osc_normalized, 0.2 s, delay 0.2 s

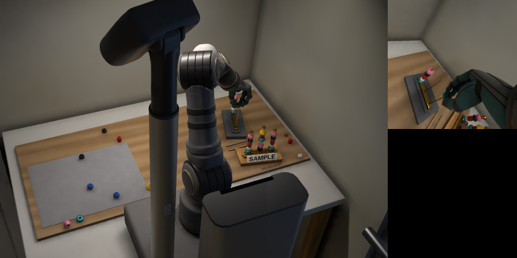R 408 -271 142, 0 0 -100, 12 -99 0, 14, tips 13 25 104, 20 52 105, 5 52 104. Base. Camera -686 390 1160, 67 -31 -67, -38 -92 5

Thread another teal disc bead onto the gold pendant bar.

[-0.002, -0.001, -0.052, 0.000, 0.000, 0.000, 1.00, 0.000, 0.000, 0.000, 0.000, 0.000, 0.000, 0.000, 0.000, 0.000, 0.000, 0.000, 0.000]
